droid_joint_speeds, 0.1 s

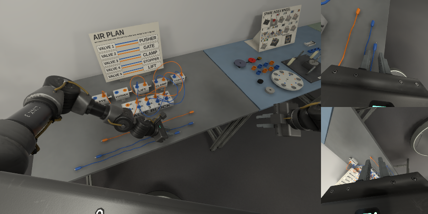R joints 62 71 -66 127 -63 -17 40, 471 -344 248, 41 28 -87, -89 -6 -45, 22. L joints 66 23 -122 98 0 -26 -103, 478 7 48, 34 -62 -71, -88 -48 0, 22. Torso joints 881. Base. Camera 123 10 748, 59 8 -81, 14 -99 0

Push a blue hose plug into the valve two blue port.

[-0.01, 0.01, 0.00, -0.02, 0.02, 0.01, -0.03, 0.80, -0.03, -0.22, 0.08, -0.26, -0.11, 0.06, 0.12, 0.80, 0.000, 0.000, 0.000, 0.00]
